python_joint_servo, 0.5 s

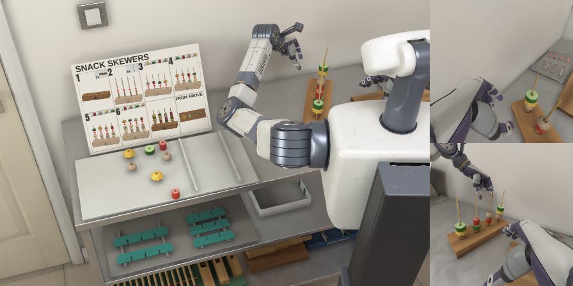R joints 74 56 -85 115 -118 36 -124, 536 -93 153, -3 48 -88, 94 32 14, 96, tips 15 -12 123, 21 106 124, 4 106 125, -13 107 122, -28 104 102. L joints 57 23 -34 67 62 -67 20, 721 127 160, -8 -50 -86, -98 18 -1, 30, tips 15 -16 125, 15 -78 126, 6 -44 74, -10 -40 66, -21 -40 59. Torso joints 731. Base. Camera -840 372 1261, 72 3 -69, 2 -100 -1
right.servo_j([1.288, 0.980, -1.476, 2.011, -2.051, 0.631, -2.160])
right.gripper.move(0.096)
right.move_thumb(0.015, -0.012, 0.123)
right.move_index(0.021, 0.106, 0.124)
right.move_middle(0.004, 0.106, 0.125)
right.move_ring(-0.013, 0.107, 0.122)
right.move_little(-0.028, 0.104, 0.102)
left.servo_j([1.002, 0.406, -0.601, 1.177, 1.087, -1.166, 0.345])
left.gripper.move(0.030)
left.move_thumb(0.015, -0.016, 0.125)
left.move_index(0.015, -0.078, 0.126)
left.move_middle(0.006, -0.044, 0.074)
left.move_ring(-0.010, -0.040, 0.066)
left.move_little(-0.021, -0.040, 0.059)
torso.move(0.731)
base.move(0.000, 0.000, 0.000)

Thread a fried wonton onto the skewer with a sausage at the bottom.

left.servo_j([0.903, 0.577, -0.522, 1.349, 1.149, -1.219, 0.356])
left.gripper.move(0.031)
left.move_thumb(0.016, -0.015, 0.124)
